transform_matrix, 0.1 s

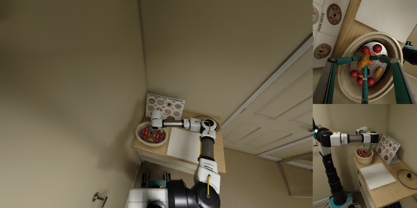R 528 -13 162, 7 -3 -100, -94 34 -8, 31, tips 0 -24 199, 18 11 198, -18 11 199. Base. Camera 51 -7 1195, 61 0 -79, 0 -100 0
matrix: -0.339 -0.938 0.071 0.528 -0.941 0.337 -0.034 -0.013 0.008 -0.078 -0.997 0.162; gripper: 0.031; thumb: 0.000 -0.024 0.199; index: 0.018 0.011 0.198; middle: -0.018 0.011 0.199
base: 0.000 0.000 0.000

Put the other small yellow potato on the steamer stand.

matrix: -0.221 -0.972 0.083 0.551 -0.975 0.219 -0.032 0.024 0.013 -0.088 -0.996 0.125; gripper: 0.016; thumb: 0.000 -0.014 0.196; index: 0.014 0.004 0.196; middle: -0.016 0.005 0.197
